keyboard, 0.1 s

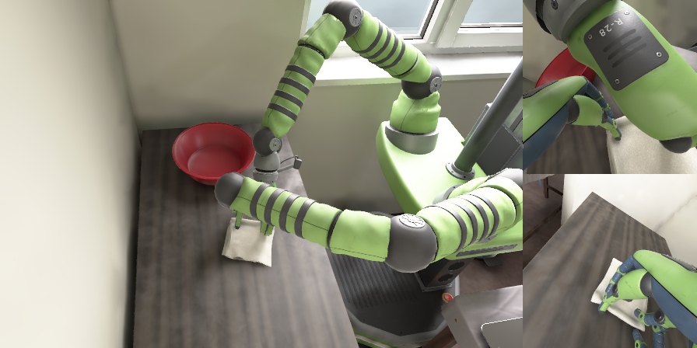R 78 872 613, 0 100 8, 0 8 -100, 8, tips 16 24 147, 16 59 144, 6 34 80. L -4 872 627, 0 100 -8, 0 -8 -100, 8, tips 16 -23 147, 15 -60 144, 6 -34 80. Camera 1703, 5 73 68, 100 -7 0

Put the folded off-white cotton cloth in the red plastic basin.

L> r11 s1 x1
